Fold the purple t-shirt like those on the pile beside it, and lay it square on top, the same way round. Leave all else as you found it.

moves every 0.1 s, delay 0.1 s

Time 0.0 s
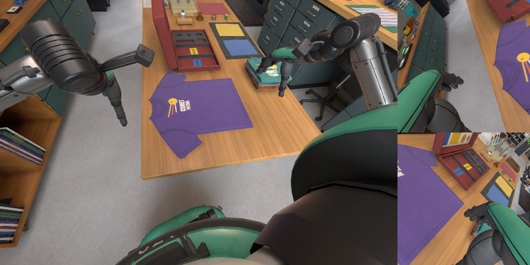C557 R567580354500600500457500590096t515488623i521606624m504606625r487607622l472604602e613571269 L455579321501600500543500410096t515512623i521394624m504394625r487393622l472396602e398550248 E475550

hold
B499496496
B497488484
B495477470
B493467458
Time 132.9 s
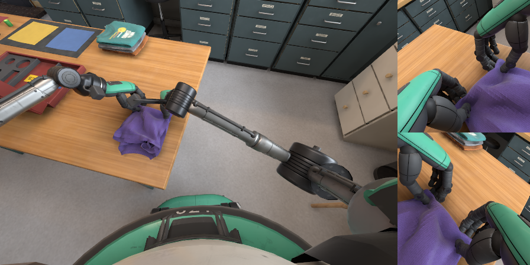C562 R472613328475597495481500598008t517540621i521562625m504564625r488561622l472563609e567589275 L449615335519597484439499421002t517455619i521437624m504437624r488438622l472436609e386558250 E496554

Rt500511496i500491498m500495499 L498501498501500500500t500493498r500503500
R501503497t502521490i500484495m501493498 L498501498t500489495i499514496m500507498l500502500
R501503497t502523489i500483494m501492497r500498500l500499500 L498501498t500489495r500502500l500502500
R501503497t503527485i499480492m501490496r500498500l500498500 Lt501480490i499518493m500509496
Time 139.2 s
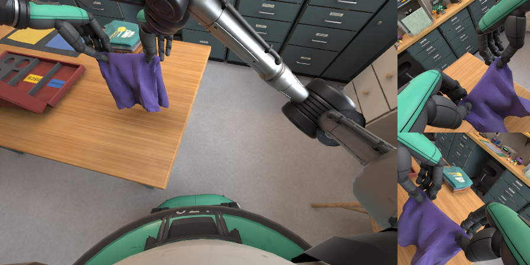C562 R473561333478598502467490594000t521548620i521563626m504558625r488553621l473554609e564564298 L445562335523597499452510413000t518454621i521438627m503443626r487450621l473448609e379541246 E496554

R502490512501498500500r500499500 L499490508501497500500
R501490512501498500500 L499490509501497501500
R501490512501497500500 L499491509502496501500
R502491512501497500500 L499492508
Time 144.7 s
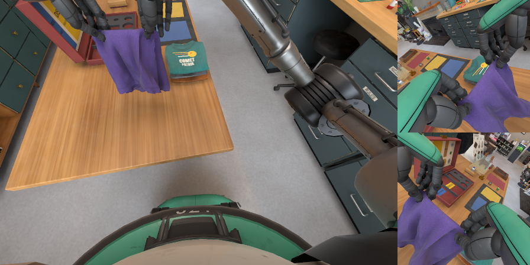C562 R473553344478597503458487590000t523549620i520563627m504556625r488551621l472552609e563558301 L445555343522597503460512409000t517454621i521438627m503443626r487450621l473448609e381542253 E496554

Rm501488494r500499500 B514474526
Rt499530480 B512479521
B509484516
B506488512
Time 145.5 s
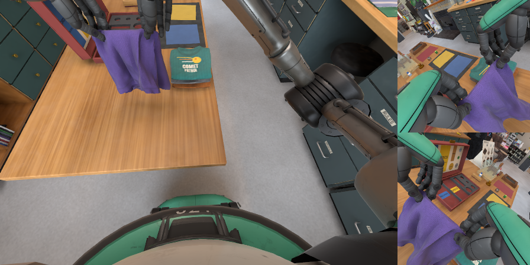C562 R473553344478597503458487590000t523548621i521562627m505555625r488550621l472552609e563558301 L445555343522597503460512409000t517454621i521438627m503443626r487450621l473448609e381542253 E496554

hold
hold
R500500500 L500500500
hold
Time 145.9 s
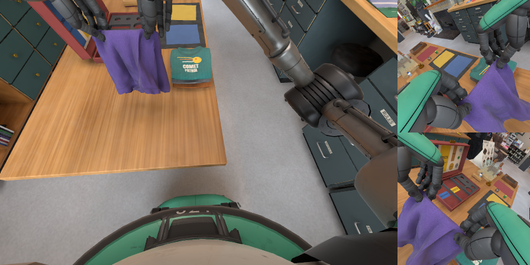C562 R473553344478597504458487590000t523548621i521562627m505555625r488550621l472552609e563558301 L445555343522597504460512409000t517454621i521438627m503443626r487450621l473448609e382542253 E496554

hold
R501499500
hold
hold
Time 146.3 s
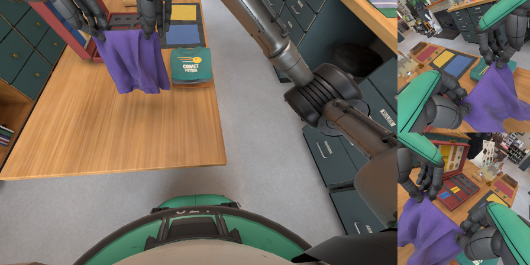C562 R473553344478598504458487590000t523548621i521562627m505555625r488550621l472552609e563558301 L446555343522597504460512409000t517454621i521438627m503443626r487450621l473448609e382542254 E496554

hold
hold
hold
hold
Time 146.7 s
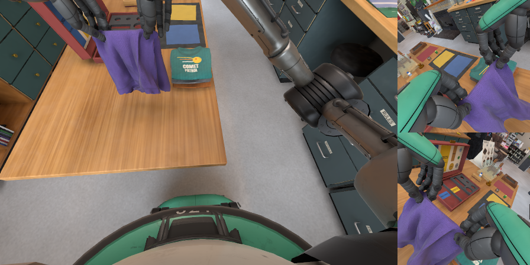C562 R473553344478598504458487590000t523548621i521562627m505555625r488550621l472552609e563558301 L446555343522597504460512409000t517454621i521438627m503443626r487450621l473448609e382542254 E496554

hold
hold
hold
hold
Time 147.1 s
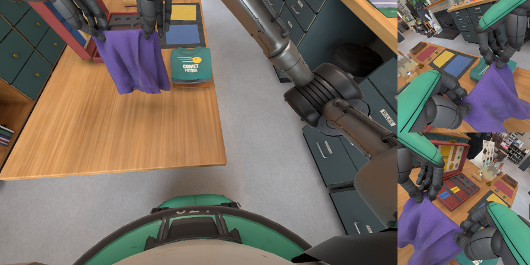C562 R473553344478598504458487590000t523548621i521562627m505555625r488550621l472552609e563558301 L446555343522597504460512409000t517454621i521438627m503443626r487450621l473448609e382542254 E496554

hold
R502498500 L501497500
R503496501501500500500 L502495501501500500500
R505494503502500500500 L503494503502500500500
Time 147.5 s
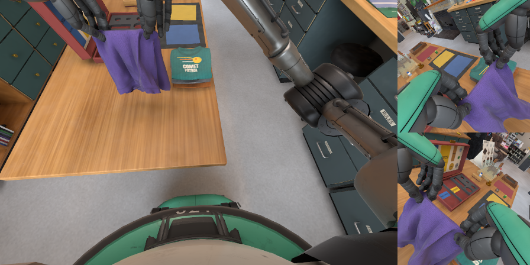C562 R473553344478598504458487590000t523548621i521562627m505555625r488550621l472552609e563558301 L446555343522597504460512409000t517454621i521438627m503443626r487450621l473448609e382542254 E496554

R506493505502499500500 L504492504502499500500
R507491506502499500500 L506491505503499500500
R508490507503500500500 L507490506504499501500
R509490508504500500500 L508490507503499501500
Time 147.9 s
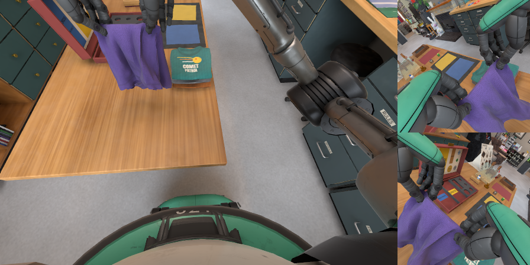C562 R475550345478597506457485589000t523548621i521562627m505555625r488550621l472552609e564557302 L448552345523597507461515409000t517453621i521438627m503443626r487450621l473448609e383542256 E496554

R510490508503500500500 L508491507503499500500
R510493509502500500500 L508492508503499500500
R510495510503499500500 L508494509503499500500
R510496510504499501500 L508496509504499500500
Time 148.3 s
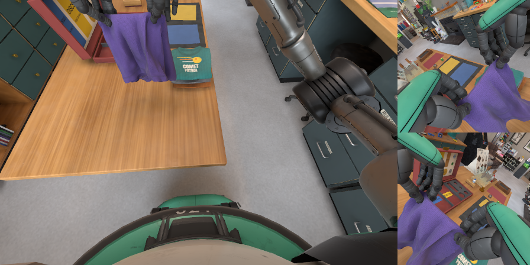C562 R478547349478597510457481588000t523548621i521562627m505555625r488550621l472552609e566556302 L451549349522597511461519410000t517453621i521438627m503442626r487450621l473448609e385543260 E496554

R511498511505500501500 L509498510505499500500
R512499512505500500500 L510498512505499501500
R513499514504499500500 L511498514505499501500
R514499517504499500500 L512498516505499500500
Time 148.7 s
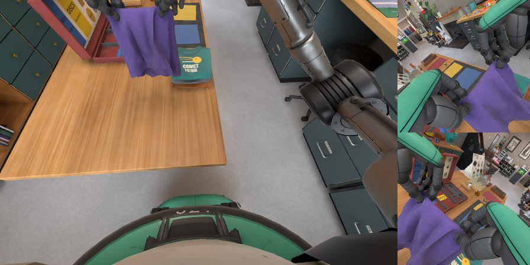C562 R482546354477596516456475586000t523548621i521562627m505555625r488550621l472552609e570556301 L455548353521596517462524411000t517453621i521438627m503442626r487450621l473448609e388544264 E496554

R514499519505500500500 L512498517505499500500
R515498519505500500500 L513499518504499500500
R516499520504500500500 L513499519504499500500
R516499521504500500500 L513498520505499500500
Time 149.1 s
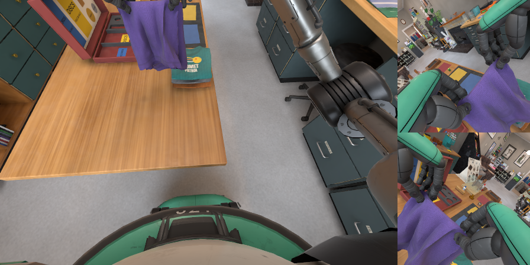C562 R487546362477595522455470584000t523548621i521562627m505555625r488550621l472552609e574557300 L461548361521595523463529412000t517453621i521438627m503442626r487450621l473448609e392545270 E496554

R516499522504500500500 L513498521505499500500
R516499522504499500500 L513499521504499501500
R515499522504499500500 L513499521504499501500
R515499521504500500500 L512498520504499500500
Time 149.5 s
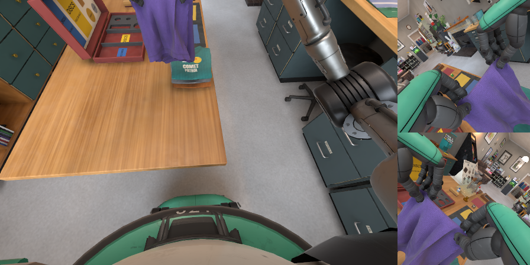C562 R493546372476594526454465582000t523548621i521562627m505555625r488550621l472552609e577556300 L467548370520594528464534413000t517453621i521438627m503442626r487450621l473448609e398546276 E496554

R514499521504500500500 L511498520504499500500
R513499520504500501500 L509499519505499500500
R512499519504500501500i498469486 L508499518505499500500
R510499518504500500500 L507499517504499500500
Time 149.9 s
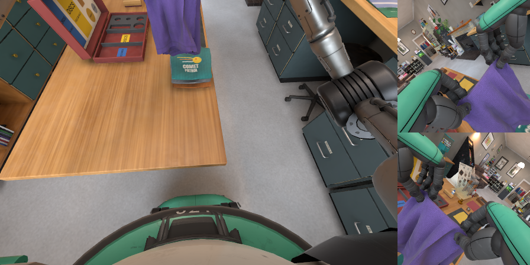C562 R498545381475592531454461580000t524549620i521562627m505555625r488550621l472552609e578556300 L472547379520592534464539415000t517453621i521438627m503442626r487450621l473448609e405547282 E496554

R509499517504500500500 L506498516504499500500e509497507
R507500516505500500500 L504499515504499500500e507497506
R507500515505500500500 L503499515505499501500
R506500515505500500500 L502500515505499501500
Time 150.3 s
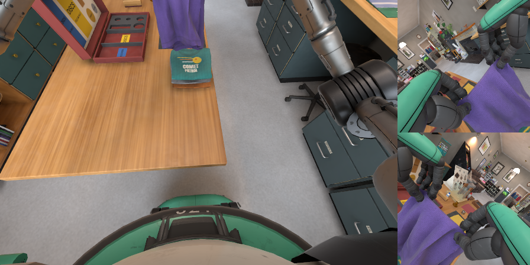C562 R501546388475590536453456577000t524549620i522562627m505555625r488550621l472552609e578555300 L475547386520590538465543417000t517453621i521437627m503442626r487450621l473448609e409546285 E496554

R506500516505500500500 L503499515506499500500
R506501516505500500500 L503500515506499500500
R506501516505501500500 L502501515505499500500
R506501516506501500500 L502501516505499501500
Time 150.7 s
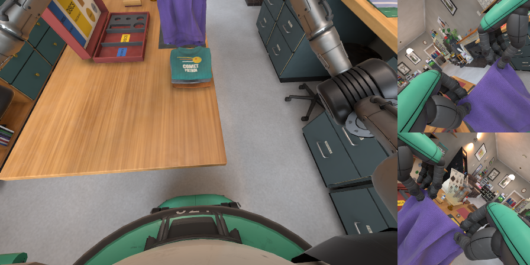C562 R503546395474587541453451574000t524549620i522562627m505555625r488550621l472552609e577555300 L477548393519587545465549420000t517453621i521437627m503442626r487450621l473448609e413547287 E496554

R506502516506500500500 L502501516506499501500
R506503516505500501500 L501502515506499500500
R505502515505500501500 L501502514505500500500
R505502514505500500500 L501502514505500501500
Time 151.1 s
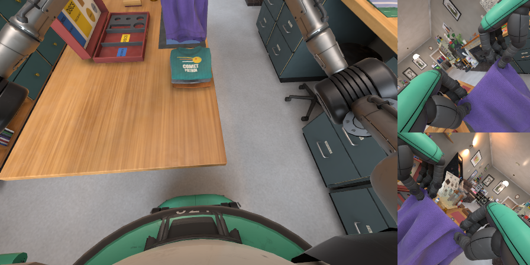C562 R504547402473584547453446570000t524549620i522562627m505555625r488550621l472552609e575555301 L478549400518584551465554423000t517453621i521437627m503442626r487450621l473448609e417548289 E496554

R505502513505500500500 L501502513505499501500
R505502513505500500500 L501502512505499500500
R505502512505501500500 L500501511505499500500
R504502510504501500500 L500501510504499500500
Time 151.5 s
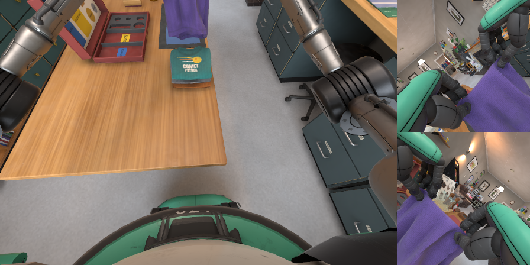C562 R505548408473580553453441566000t524549620i522563627m505555625r488550621l472552609e574554301 L479550406517581557465559427000t517453621i521437627m503442626r487450621l473448609e420548291 E496554

R504502509503500500500 L499501509503499500500
R504501508503500500500 L499501507503499500500
R504501506503500500500 L499500506503499501500
R503500504 L498500505
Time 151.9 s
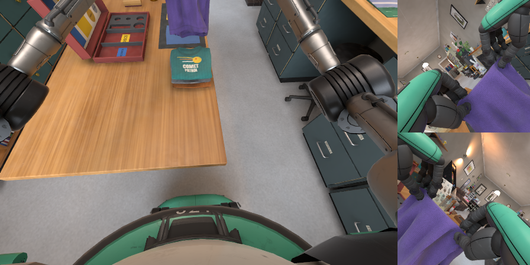C562 R506549412472578556453438563000t524549620i522563627m505555625r488550621l472552609e573554301 L480551410517578560465562430000t517453621i521437627m503442626r487450621l473448609e423548292 E496554

R502500503501501500500 L498499503501500500500
R502499502
hold
hold
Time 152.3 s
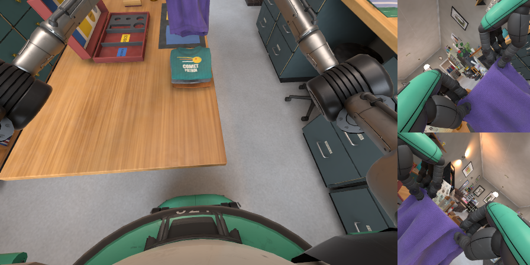C562 R506550414472577558454437562000t524549620i522563627m505555625r488550621l472552609e572554302 L480552411517577562465563431000t517453621i521437627m503442626r487450621l473448609e424548292 E496554

hold
hold
hold
hold
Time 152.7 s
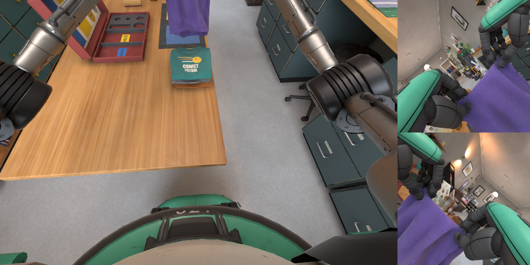C562 R506550414472577558454437562000t524549620i522563627m505555625r488550621l472552609e572554302 L480552411517577562465563431000t517453621i521437627m503442626r487450621l473448609e424548292 E496554

hold
hold
R502501500 L498500500
R502503501501500500500 L498503501501499500500
R503507502 L498506502
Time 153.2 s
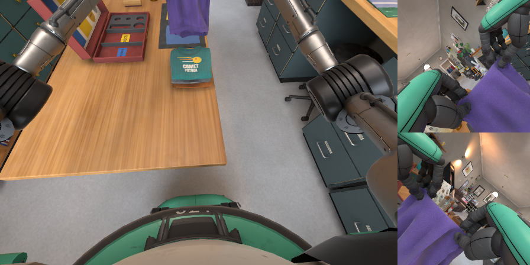C562 R506550414472577558454436562000t524549620i522563627m505555625r488550621l472552609e572554302 L480552412517577562465563431000t517453621i521437627m503442626r487450621l473448609e424548292 E496554

R503510503501500500500 L498509502502500500500
R503512503502500500500 L499512503
R503514503 L499514503502500500500
R504514503502501500500 L498514503502499500500
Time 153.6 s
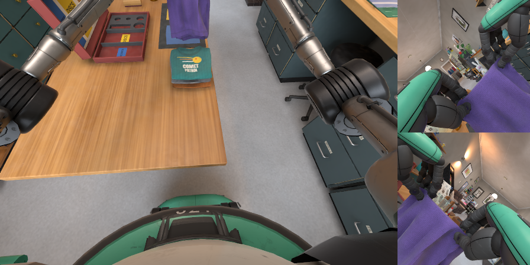C562 R506555415472575559453435560000t524549620i522563627m505554625r488550621l472552609e572556301 L481557413517576563465565432000t517453621i521437627m503442626r487450621l473448609e425550292 E496554

R503514502502501500500 L498514503502499500500
R503514502502500500500 L498513502502500500500
R503513502502500500500 L498512501502500501500
R503511501e503503498 L498511500
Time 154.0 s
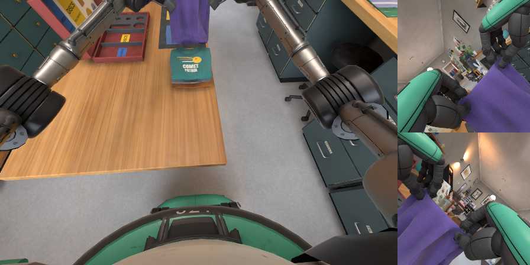C562 R507561416471574561454434559000t524549620i522563627m505554625r488550621l472552609e571558300 L481563414517574565465566434000t517453621i521437627m503442626r487450621l473448609e427554292 E496554

R502510499501501500500e503503498 L498510499501499500500
R502510499 L498509499
R503510499501500500500 L498509499
R502509498501500500500 L497509499501500500500
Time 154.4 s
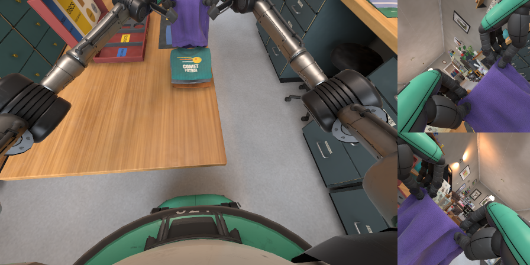C562 R507566416472573562454433558000t524549620i522563627m505554625r488550621l472552609e572560299 L481568414516573566465567435000t517453621i521437627m503442626r487450621l473448609e428556291 E496554

R502508499 L497507498
R502506498 L497506498
R502504497501500499500 L498504498501499500500
R503501496 L498501496
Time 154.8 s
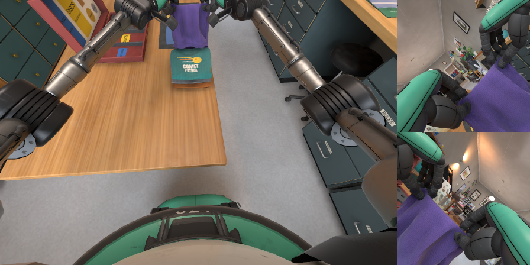C562 R507569415471573563454432557000t524549620i522563627m505554625r488550621l472552609e572562298 L481571413517573567465568435000t517453621i521437627m503442626r487450621l473448609e428559290 E496554

R503500495 L498500494
R502500493 L498500493
R502500491 L498499491
R502500489 L499499489
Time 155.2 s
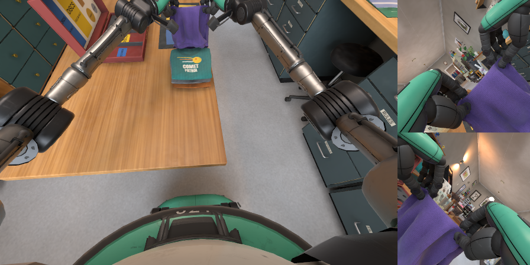C562 R507569413472572563454432557000t524549620i522563627m505554625r488550621l472552609e574564297 L481571410516572567465568436000t517453621i521437627m503442626r487450621l473448609e427562288 E496554

R502500488 L499500488
R502499488 L498499488
R502500488 L498499488e490504493
R502500487 L499500487e490504493
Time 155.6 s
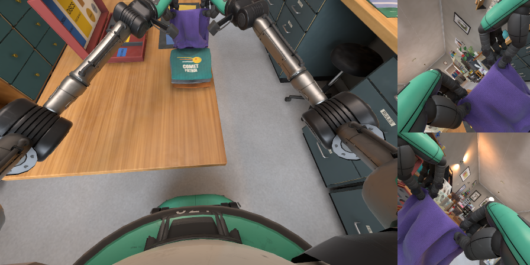C562 R507570408472572563454432557000t524549620i522563627m505554625r488550621l472552609e576568293 L481571405516572567465568436000t517453621i521437627m503442626r487450621l473448609e424565285 E496554

R501500487500500500500 L499500487e492507492
R501501486 L499500485e493509491
R502501484 L499500484e493509490
R502500483 L499500484e493509490
